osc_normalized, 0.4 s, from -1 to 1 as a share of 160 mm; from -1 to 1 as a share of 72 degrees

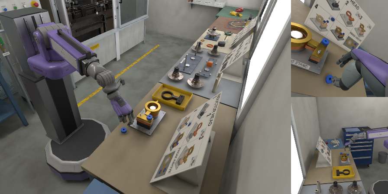R 640 -119 948, 1 -1 -100, 98 -21 1, 39, tips 15 20 122, 24 75 123, 6 74 123, -9 31 78, -18 32 70. Camera 1012 -617 1594, -37 69 -62, 86 50 4

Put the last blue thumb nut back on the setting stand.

[-0.065, -0.048, -0.128, 0.002, 0.009, 0.147, 0.15, 0.000, 0.000, 0.000, 0.000, 0.000, 0.000, 0.000, 0.000, 0.000, 0.000, 0.000, 0.000, 0.000, 0.000, 0.000]
